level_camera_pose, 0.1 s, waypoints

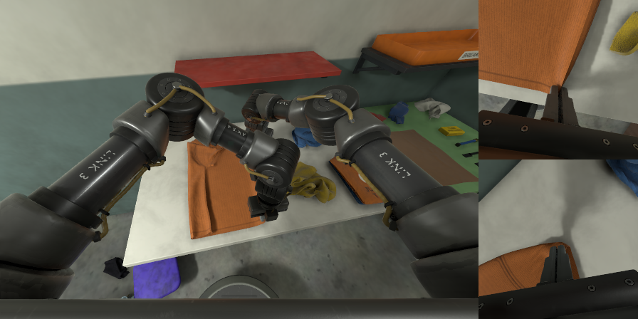R 101 552 602, 17 88 45, 93 0 -36, 1. L 84 562 234, 0 100 0, 98 0 20, 3. Base. Head 0 49. Camera 1393, 0 75 66, 100 0 0
R525638400517588545593500464001 L521640309500600500598500520003 B500500500 E500500

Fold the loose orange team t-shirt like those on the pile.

R525637401517588545593500464001 L521640309500600500598500520002 E499500
